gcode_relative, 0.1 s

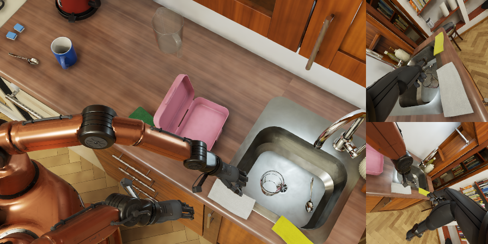R 482 -118 1209, 0 0 -100, 100 0 0, 81, tips 13 -10 103, 18 89 104, 3 89 105, -11 90 102. L 679 -9 988, -1 -5 -100, -95 30 -1, 0, tips 54 -80 67, 20 -67 88, 4 -71 93, -11 -65 88. Camera 491 -411 2437, 6 41 -91, 98 -20 -3

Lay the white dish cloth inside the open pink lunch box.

T1 G91 G1 X0.3 Y-0.2 Z-0.3
T2 G91 G1 X3.1 Y-9.8 Z-6.7 A0.7 B-0.1 C-0.2 S0.0
